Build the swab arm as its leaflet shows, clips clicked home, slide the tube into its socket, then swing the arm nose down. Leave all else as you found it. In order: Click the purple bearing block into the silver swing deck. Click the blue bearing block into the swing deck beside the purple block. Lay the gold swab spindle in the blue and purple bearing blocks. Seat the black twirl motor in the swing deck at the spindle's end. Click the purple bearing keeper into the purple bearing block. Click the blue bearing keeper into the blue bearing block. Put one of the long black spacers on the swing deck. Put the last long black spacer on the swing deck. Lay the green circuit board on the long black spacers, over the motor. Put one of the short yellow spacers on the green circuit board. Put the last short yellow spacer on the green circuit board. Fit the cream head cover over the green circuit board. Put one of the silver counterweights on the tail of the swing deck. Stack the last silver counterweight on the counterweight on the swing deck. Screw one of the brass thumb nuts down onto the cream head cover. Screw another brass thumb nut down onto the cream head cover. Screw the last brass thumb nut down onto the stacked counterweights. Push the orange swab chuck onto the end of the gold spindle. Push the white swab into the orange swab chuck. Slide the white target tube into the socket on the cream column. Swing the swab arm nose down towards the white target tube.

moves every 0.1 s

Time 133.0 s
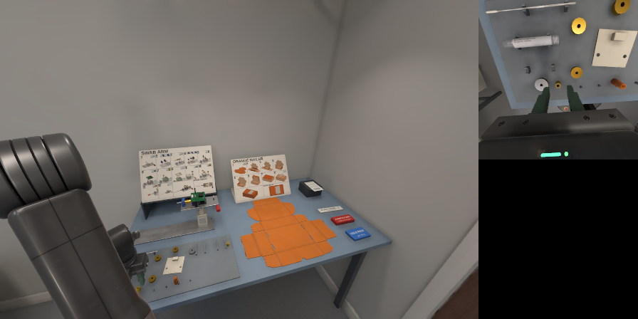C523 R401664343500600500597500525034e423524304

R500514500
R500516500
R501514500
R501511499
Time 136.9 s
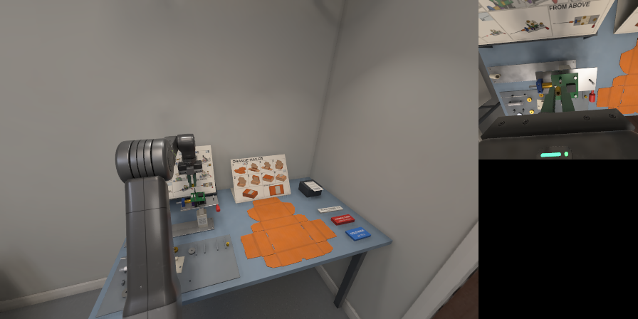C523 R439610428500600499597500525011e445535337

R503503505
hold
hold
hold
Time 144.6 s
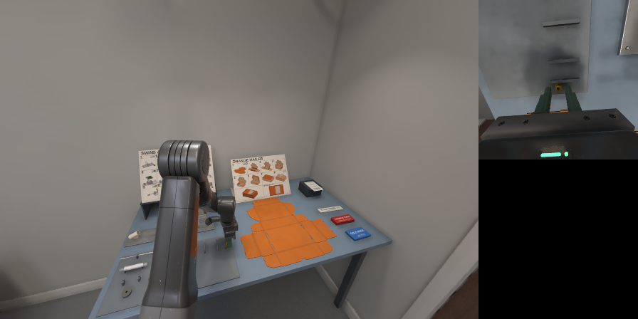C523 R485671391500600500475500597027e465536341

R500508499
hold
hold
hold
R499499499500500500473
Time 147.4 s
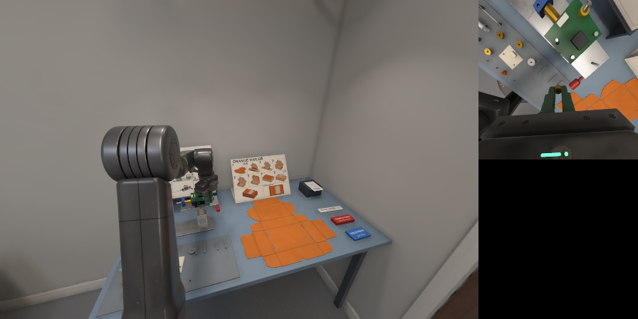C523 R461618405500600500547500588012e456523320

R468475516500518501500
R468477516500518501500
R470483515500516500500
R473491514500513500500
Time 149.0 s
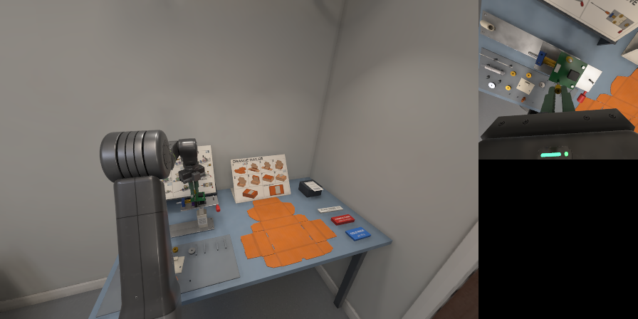C523 R444612414500600500571500570012e448527326

R500506499
R500505499
R500505499
hold
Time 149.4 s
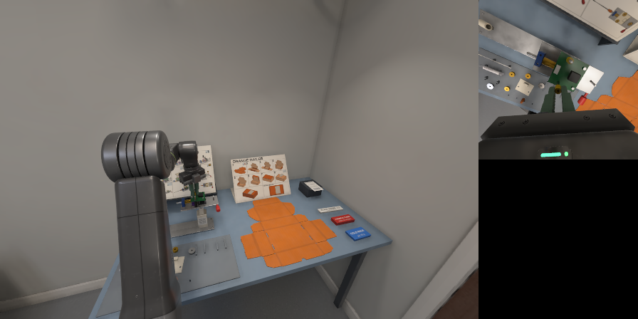C523 R444615415500600500571500570012e448527326

hold
hold
R500504498
R500510498
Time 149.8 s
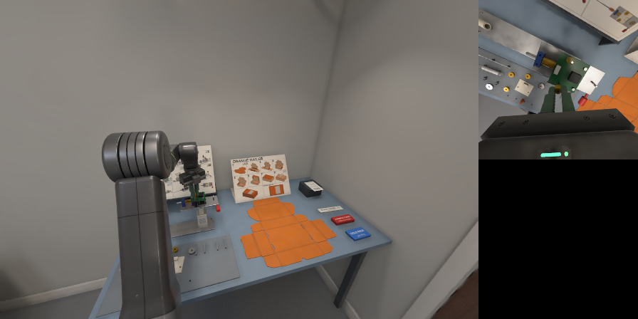C523 R444617415500600500571500570012e448527327

R500513498
R500512499
R500509498
R500506499
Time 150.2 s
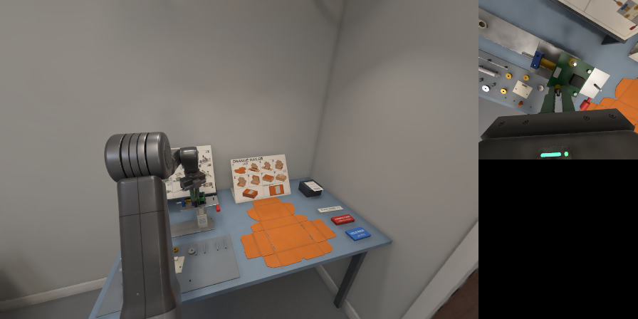C523 R444622414500600500571500570012e448528328

R500503499
hold
hold
R500499498500500500510
R500499498500500500509
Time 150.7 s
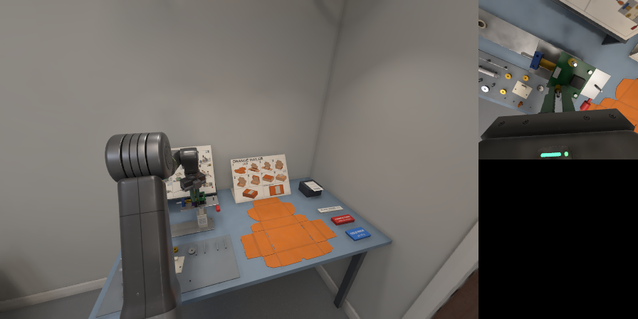C523 R444622414500600500571500570012e448529328

hold
hold
R500498499
R500493499
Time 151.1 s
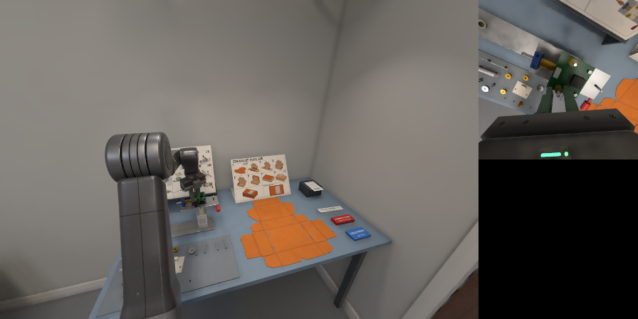C523 R444622414500600500571500570021e448529328

R500485498
R499476495500497500500
R497473491500494500500
R492487479500489500500
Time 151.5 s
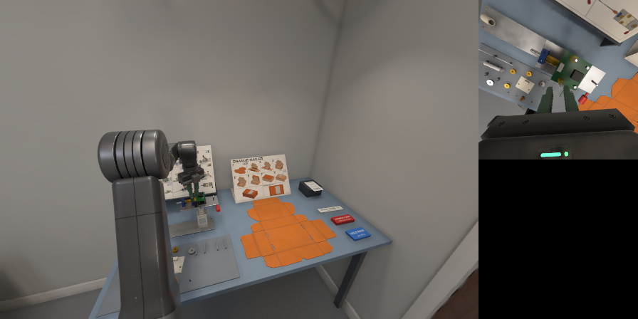C523 R443613412500600500567500574021e448526325

R487505467500485500500
R485520462500483500500
R485529464500483500500
R486534467500482500500
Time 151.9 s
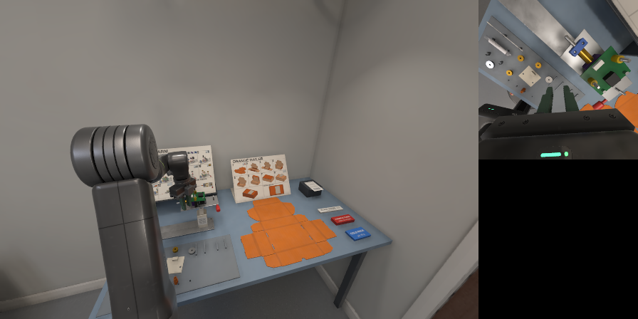C523 R436623397500600500547500588021e447522316

R487536469500482500500
R488537470500482500500
R489538470500483500500
R489539472500483500500
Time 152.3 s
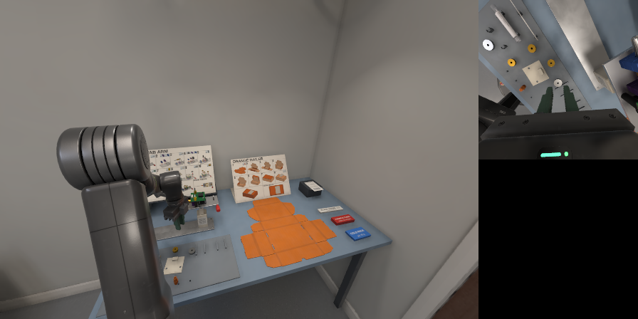C523 R431639385500600500522500598021e444522314

R489539473500482500500
R490539475500483500500
R491537477500484500500
R493532482500486500500
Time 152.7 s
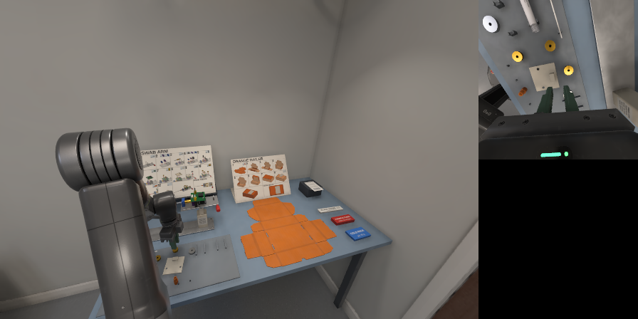C523 R427656375500600500497500600021e439525318

R495527486500489500500
R497520491500494501500
R499513495500497501500
R500506498
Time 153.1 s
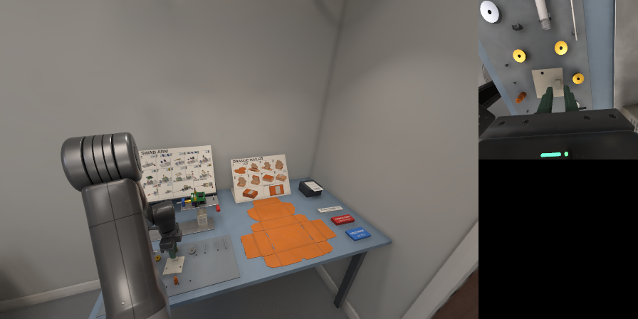C523 R426664372500600500488500599021e435528322

hold
hold
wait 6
R501500500
hold
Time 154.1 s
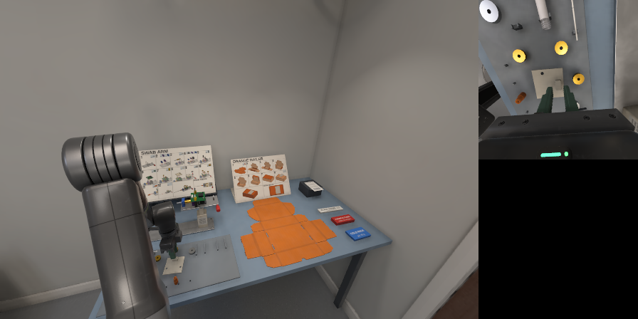C523 R426664372500600500489500599021e435528322

hold
R500500499
hold
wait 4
R500506499500500500507
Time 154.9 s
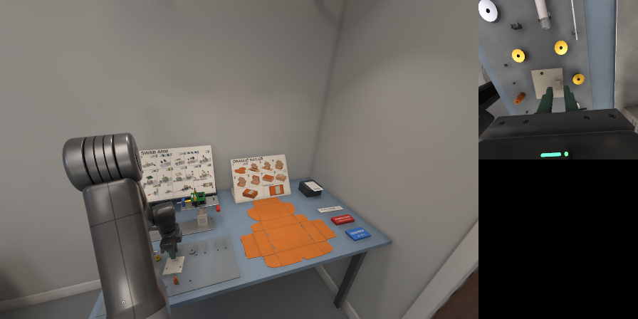C523 R426664372500600500489500599021e435528322

R500512499
R500515499
R500513499
R500510498
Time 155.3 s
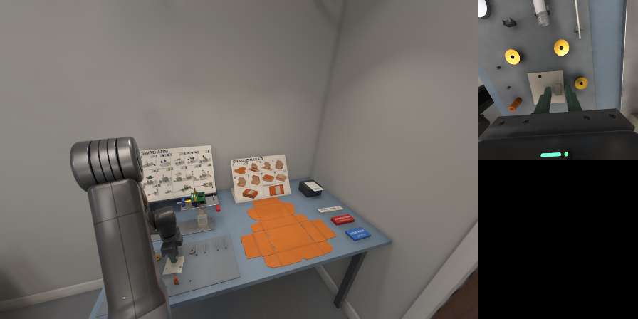C523 R426670372500600499489501599028e432531326

R500507499
R501504499
hold
hold
hold
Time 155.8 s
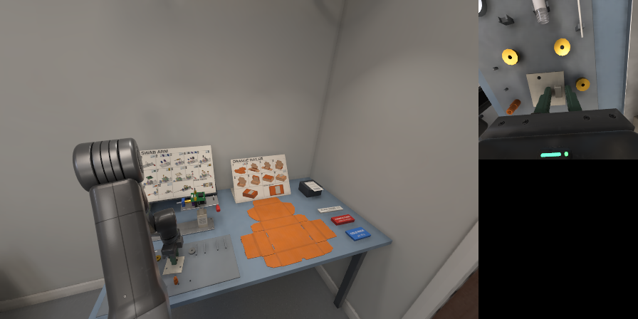C523 R426672372500600500489500599028e432532328

R500499499501500500472
hold
hold
hold
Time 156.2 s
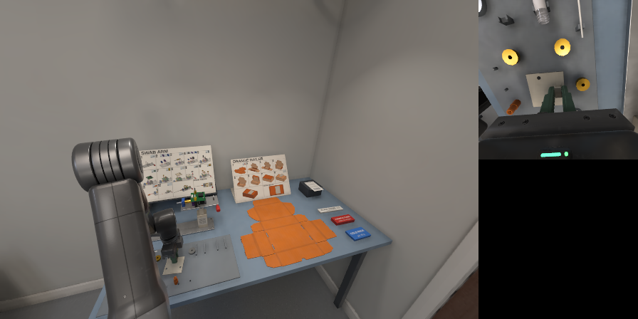C523 R426672372500600500489500599013e431532328

hold
hold
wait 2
R500492500
R500484500500501500500
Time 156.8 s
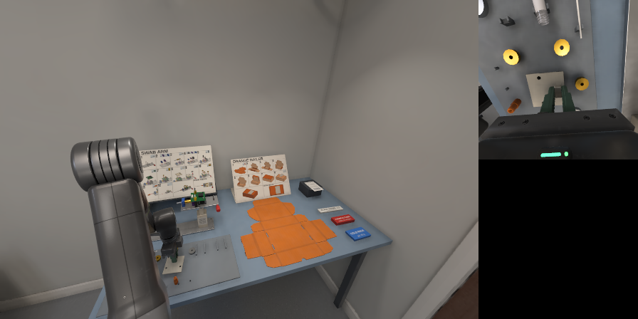C523 R426670372500600500489500599013e432531327

R501474500500505500500
R502468501500510500500
R503462504500514500500
R504461507499517500500
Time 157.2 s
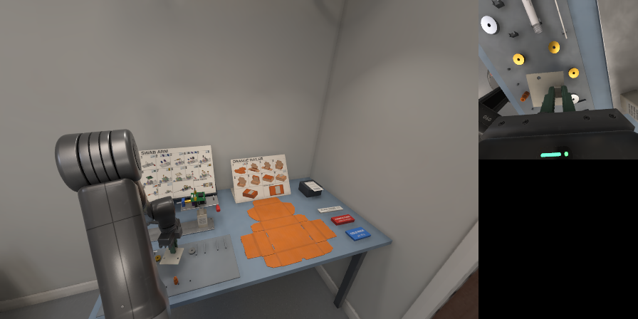C523 R427656374500600500505500600013e437525318

R505461510499518500500
R506462512500518500500
R507463514500518500500
R508464516500519500500
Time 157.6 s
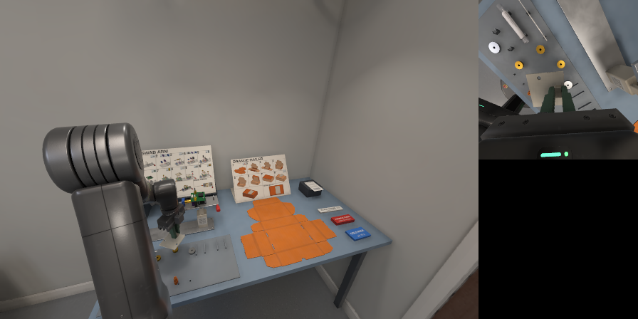C523 R429640380499600500532500595013e443521311

R509465519500519499500
R510466521500518499500
R510468523500518500500
R511470524500518500500
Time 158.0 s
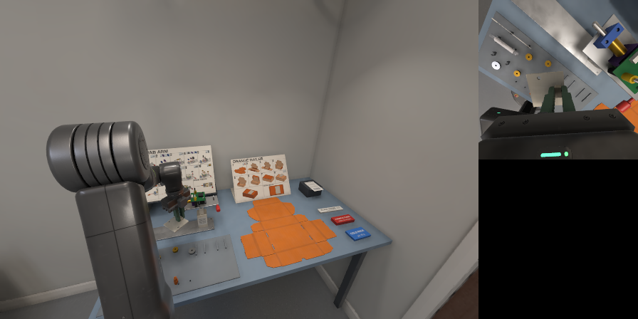C523 R433626389500600500556500583013e446520310

R512472525500518500500
R512473526500519500500
R513474528500519500500
R513475529500518500500
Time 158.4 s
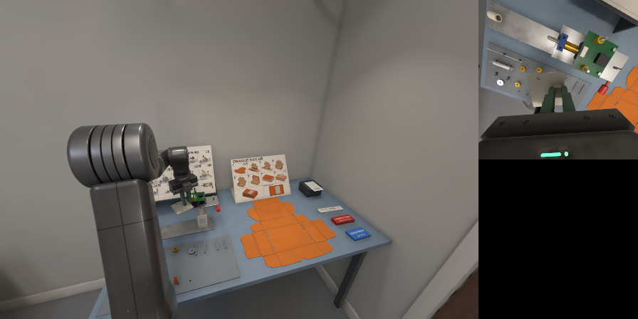C523 R439614401500600500577500564013e448521314

R514478530500518500500
R515480531501518500500
R516485533501518500500
R515489533500518500500
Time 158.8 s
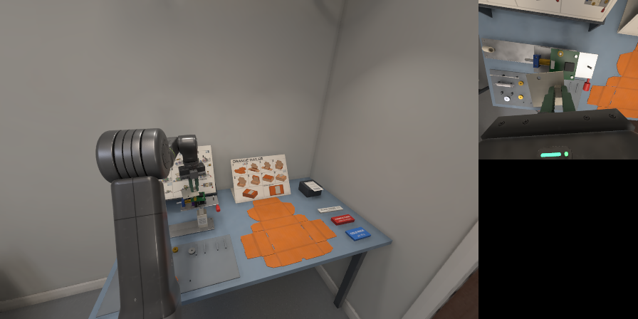C523 R445607415500600500591500541013e449525323

R514497531500516500500
R512505526500513500500
R508510515501509500500
R503511506
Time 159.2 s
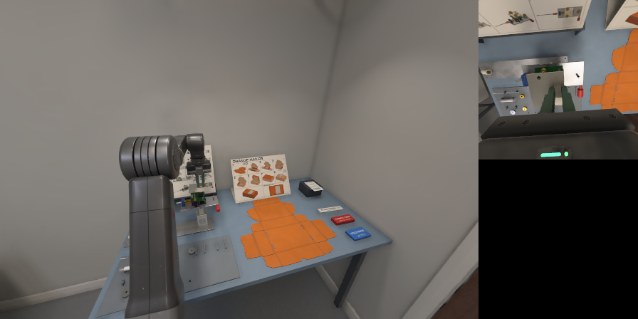C523 R450610424499600500597501525013e450531333

R501506500501501499500
R500502499
R499499498500500500500
R500499498
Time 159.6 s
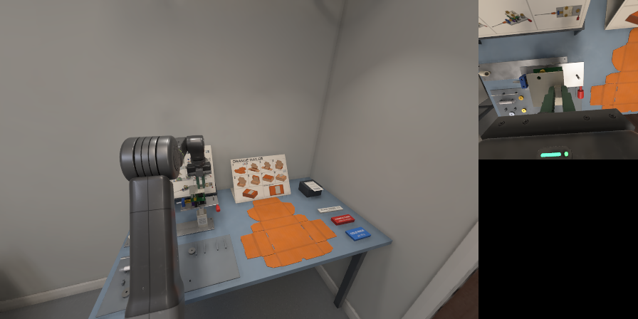C523 R450611424500600500597500525013e450532334

hold
R500499499
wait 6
R499498498
hold
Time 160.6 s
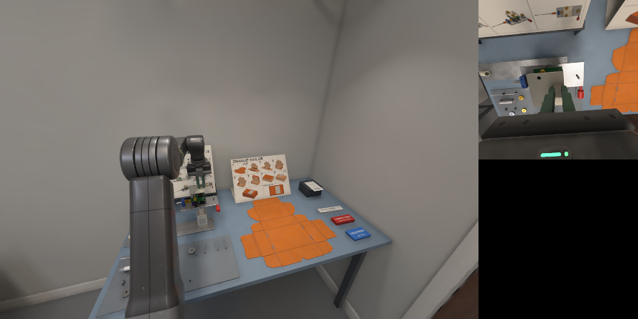C523 R450611424500600500597500525013e450532334

hold
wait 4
R500502499
R500505499
R500506498
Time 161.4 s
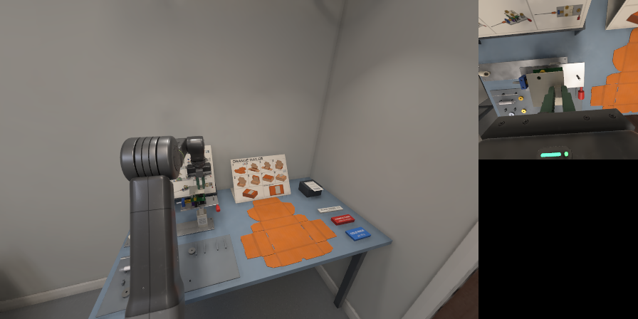C523 R450612425500600500597500525013e450532334

R500506498
R500506498
R500506499
R500506499
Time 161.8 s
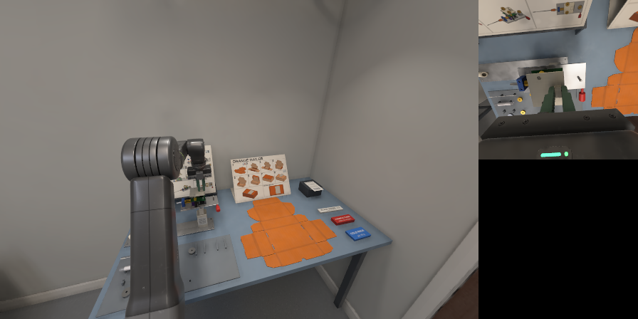C523 R450615425500600500597500525013e450532335

R500506498
R500506498
R500504499
R500502499
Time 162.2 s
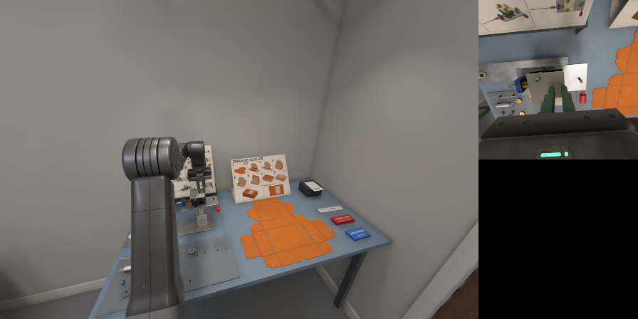C523 R450618425500600500597500525013e450533335

hold
hold
hold
R500499498500500500533
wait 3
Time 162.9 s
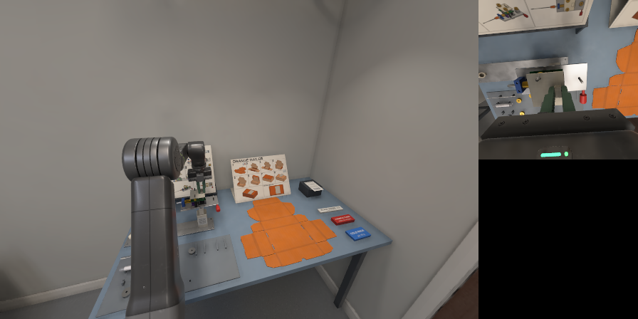C523 R450618424500600500597500525019e450533335

hold
hold
R500498499
R500492499
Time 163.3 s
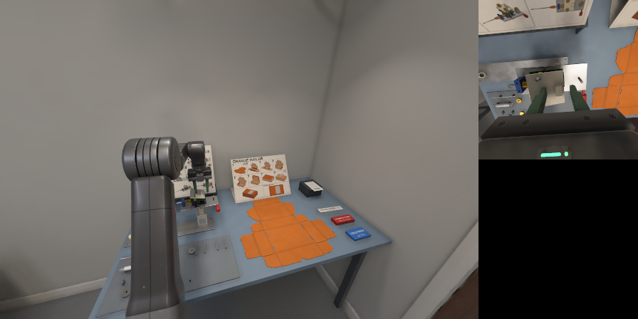C523 R450618424500600500597500525046e450533335

R498485497
R492482487
R485483476
R477490465
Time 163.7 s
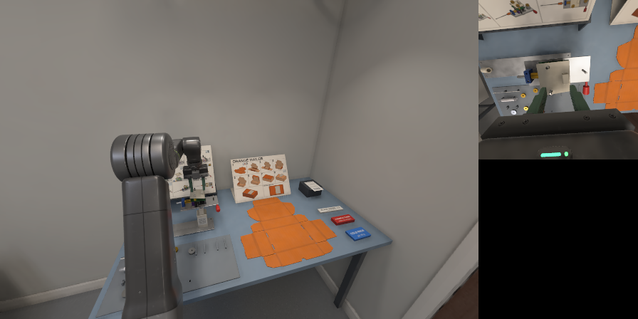C523 R445611418500600500597500525046e449529330

R472499459
R470507456
R470511455
R470514455
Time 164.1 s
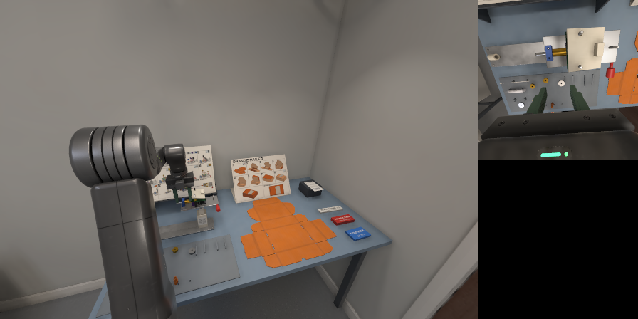C523 R433615400500600500597500525046e446522316

R470515455
R471517456
R472519457
R472521458
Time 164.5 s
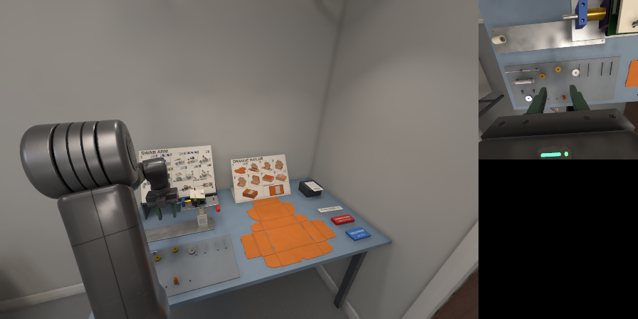C523 R420623382500600500597500525046e444519306

R472521458
R472523459
R473525460
R474527460
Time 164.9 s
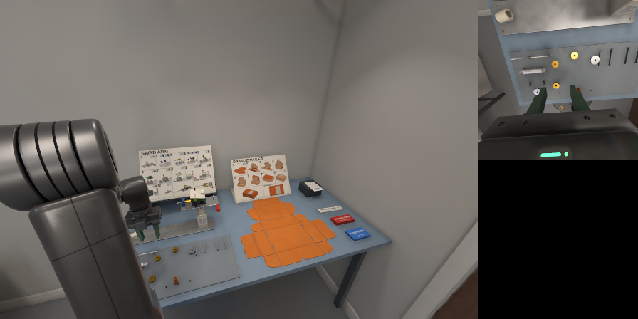C523 R408633365500600500597500525046e441518300

R474528461
R475530463
R476533464
R478535467
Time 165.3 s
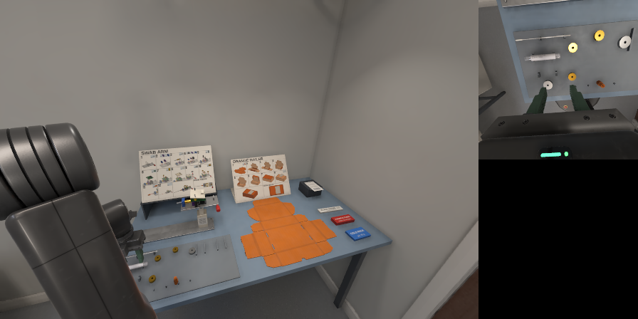C523 R397647349501600500597499525046e434519298

R481537471
R486535478
R491531485
R495524492
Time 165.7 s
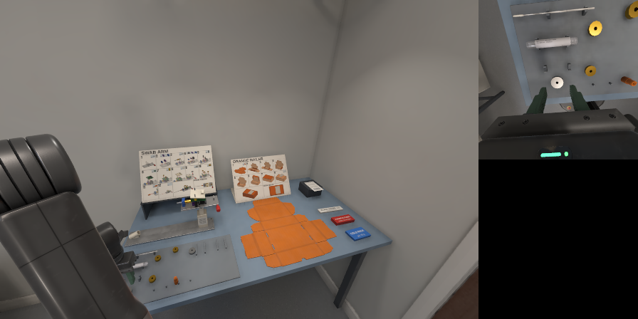C523 R392661341500600500597500525046e422524301

R498517497
R500509499
hold
hold
hold
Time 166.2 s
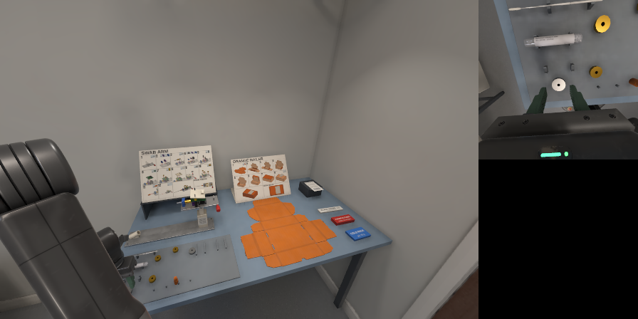C523 R391665341500600500597500525046e418526303

hold
hold
hold
hold
hold
R501500500
hold
R501500500
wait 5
R501506500
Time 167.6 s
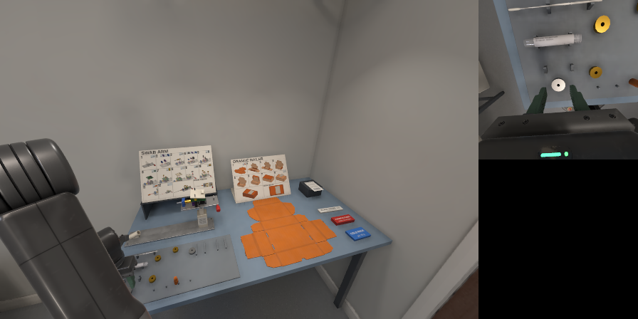C523 R391665341500600500597500525046e418526303

R501512500
R501514500
R501513499
R501510499
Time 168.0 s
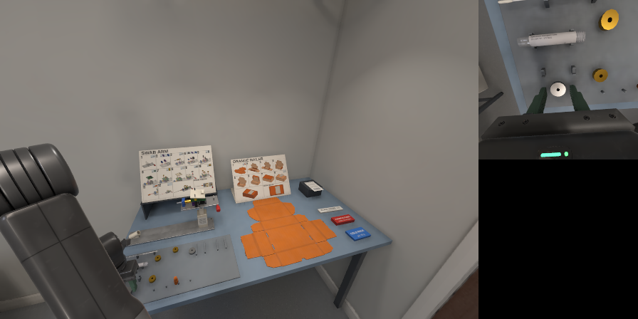C523 R392671341500600500597500525046e414529306

R501507500
hold
hold
R500499499
hold
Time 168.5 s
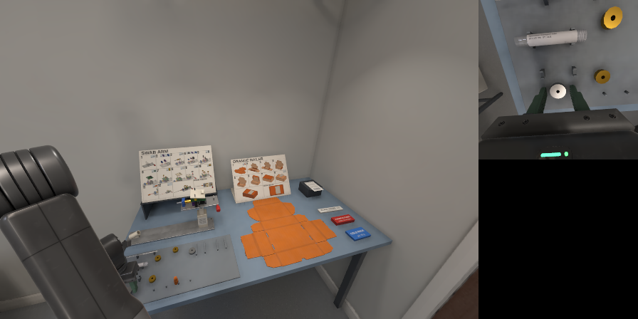C523 R392672341500600500597500525046e412530307

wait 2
R501500500500500500460
R501500500500500500460
R501499500500500500460
R501499499500500500460
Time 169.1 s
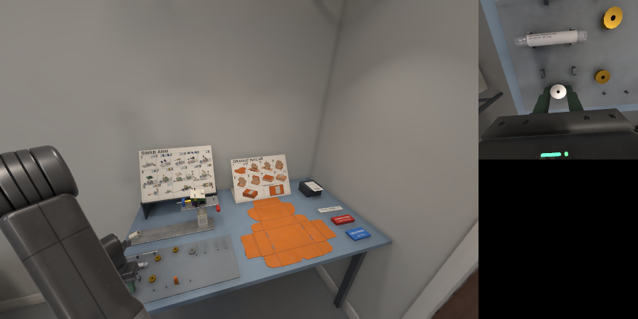C523 R392672341500600500597500525031e412530307

hold
hold
R500499500
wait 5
R501492499
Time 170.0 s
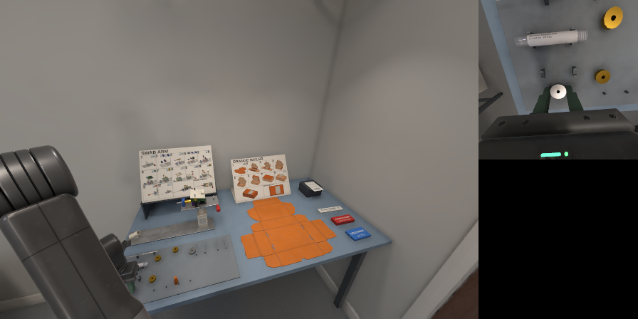C523 R392672341500600500597500525031e412530307

R503484498
R509475498
R516468501
R524463510
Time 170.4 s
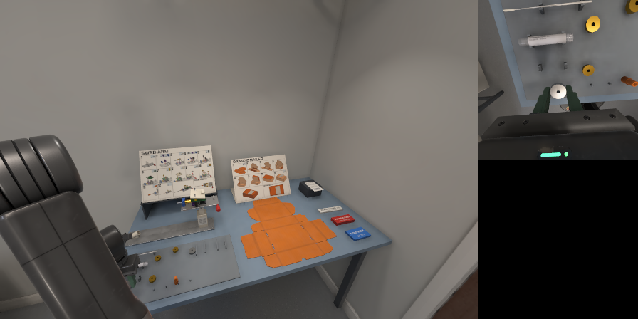C523 R396661341500600500597500525031e421524302

R529462518
R531464525
R532466529
R532468533
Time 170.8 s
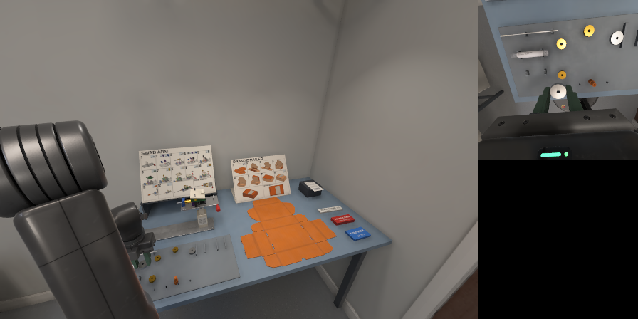C523 R409646352499600500597501525031e437518298

R533469534
R533471535
R532472536
R532473537
